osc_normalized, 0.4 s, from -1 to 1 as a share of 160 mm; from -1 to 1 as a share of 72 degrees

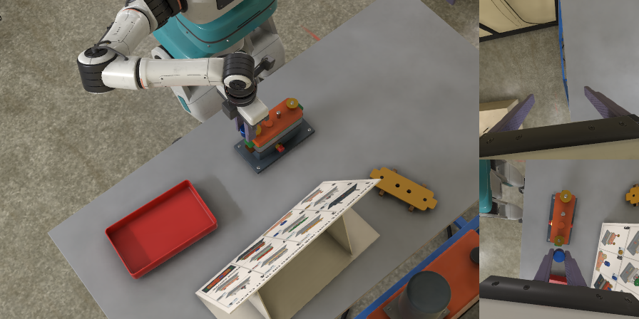R 436 -263 1078, 0 1 -100, 100 -5 0, 27. L 494 453 1059, 0 0 -100, 0 -100 0, 128. Base. Camera 1082 -727 2562, -36 24 -90, 65 76 -6

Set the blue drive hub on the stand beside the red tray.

[0.002, -0.440, -0.063, 0.000, 0.000, 0.000, 1.00, 0.000, 0.000, 0.000, 0.000, 0.000, 0.000, -1.00, 0.000, 0.000, 0.000]
